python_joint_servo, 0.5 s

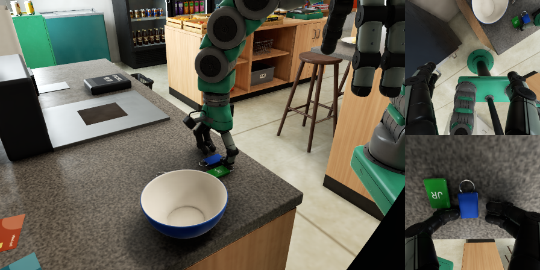R joints 10 6 -24 25 51 22 36, 548 -130 4, 0 0 -100, 61 -79 0, 42, tips 0 -30 130, 12 29 131, -12 29 131. L joints -9 -1 0 19 0 35 96, 406 158 320, 0 0 -100, -5 -100 0, 126, tips 0 75 145, 12 -74 147, -12 -74 147. Camera 542 475 397, 6 -88 -48, -100 -6 -1
right.servo_j([0.168, 0.107, -0.422, 0.430, 0.887, 0.385, 0.624])
right.gripper.move(0.042)
right.move_thumb(0.000, -0.030, 0.130)
right.move_index(0.012, 0.029, 0.131)
right.move_middle(-0.012, 0.029, 0.131)
left.servo_j([-0.161, -0.019, 0.003, 0.340, -0.007, 0.613, 1.679])
left.gripper.move(0.126)
left.move_thumb(0.000, 0.075, 0.145)
left.move_index(0.012, -0.074, 0.147)
left.move_middle(-0.012, -0.074, 0.147)

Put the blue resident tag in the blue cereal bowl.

right.servo_j([0.200, 0.114, -0.420, 0.419, 0.871, 0.387, 0.628])
right.move_thumb(0.000, -0.029, 0.129)
